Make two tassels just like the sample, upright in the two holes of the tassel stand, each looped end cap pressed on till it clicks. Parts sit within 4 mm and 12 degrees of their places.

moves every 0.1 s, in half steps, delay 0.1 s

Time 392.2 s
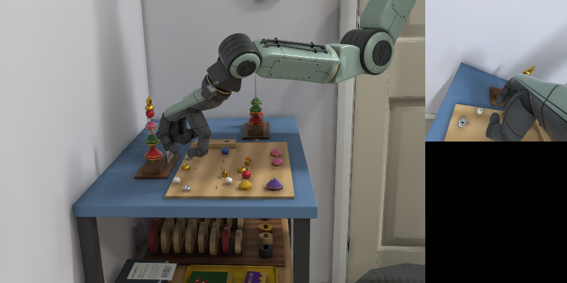C516 R479582493495600503415494553012t522534628i523578630m508553589r487549580e585529520

R496534493
R500520500
hold
R500502502500500500500
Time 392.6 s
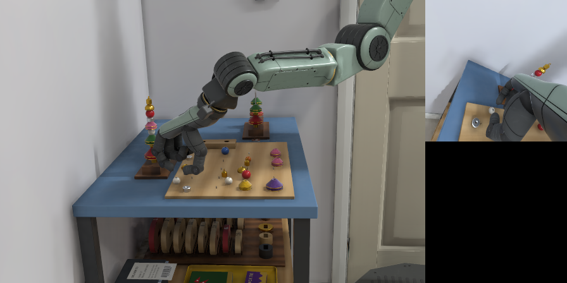C516 R477589489494600504415493552012t522534628i523578630m508553589r487549580e583526517

R500500502
R500500502
R495508503
R490516506
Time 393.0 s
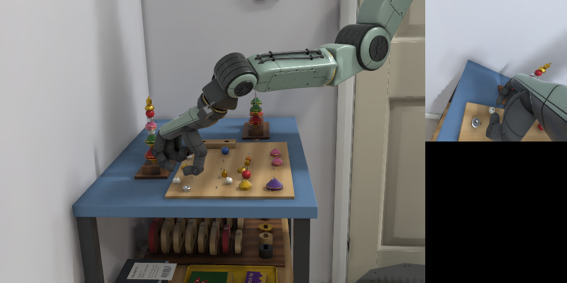C516 R477590490494600504415493552012t522534628i523578630m508553589r487549580e583526517

R491516504
R495516503
R498514501
R500512502
